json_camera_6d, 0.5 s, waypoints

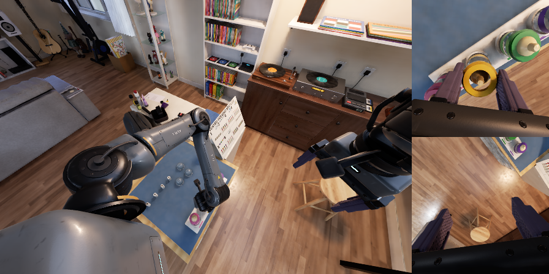R 253 102 307, 0 58 81, -42 -74 53, 94. L -13 349 751, -4 43 90, 97 -20 14, 51. Base. Camera 1733, 0 -58 -81
{"right": {"position": [0.253, 0.102, 0.307], "rotation": [-0.907, 0.342, -0.246, -0.421, -0.736, 0.530], "gripper": 0.094}, "left": {"position": [-0.013, 0.349, 0.751], "rotation": [-0.236, -0.882, 0.407, 0.971, -0.196, 0.138], "gripper": 0.051}, "base": [0.000, 0.000, 0.000]}

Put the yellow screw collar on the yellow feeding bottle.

{"right": {"position": [0.253, 0.102, 0.307], "rotation": [-0.907, 0.342, -0.246, -0.421, -0.736, 0.530], "gripper": 0.094}, "left": {"position": [-0.013, 0.352, 0.756], "rotation": [-0.236, -0.882, 0.407, 0.971, -0.196, 0.138], "gripper": 0.043}, "base": [0.000, 0.000, 0.000]}
